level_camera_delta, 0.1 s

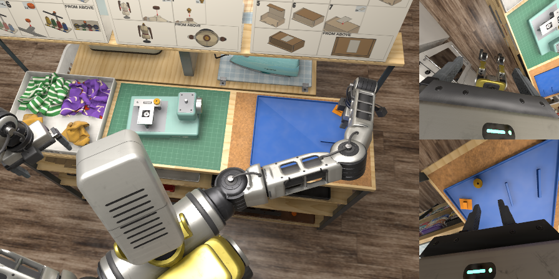R 404 1150 576, -1 100 0, -30 0 -95, 39. L -469 814 321, 0 100 0, 80 0 60, 110. Base. Camera 1236, -6 91 41, 100 7 0

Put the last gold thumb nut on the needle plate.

R541520499500483499500 L500500500 B500500500
